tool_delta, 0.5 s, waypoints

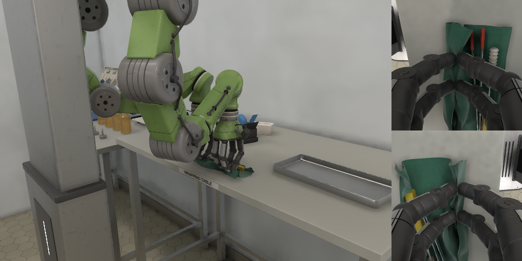R 83 411 1040, -3 100 -2, -81 -4 -58, 0, tips 19 -6 148, 18 9 148, -18 7 148, -18 -7 148. L -2 410 1160, -3 100 -2, 80 4 60, 0, tips 18 7 147, 18 -8 147, -18 -9 147, -18 5 147. Base. Camera 1321, -1 27 96, 100 4 0

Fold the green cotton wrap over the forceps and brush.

R499484483499500500500t500519490i500472485m500473485r500526485 L499511483502499502500t500482491i500525487m500526486r500475485 B500500500
